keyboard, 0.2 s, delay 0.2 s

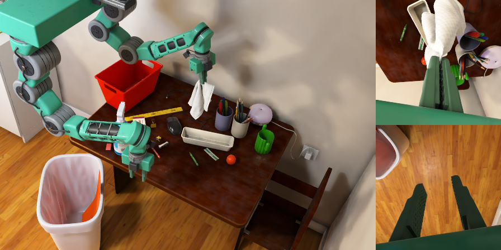R -100 1268 968, 0 100 -1, 95 0 -32, 39. L 151 1120 1387, 12 99 -7, 75 -5 66, 2. Base. Camera 2184, 5 70 71, 100 -7 0

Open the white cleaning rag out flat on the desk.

L> x2 B -35 -5 -0.1
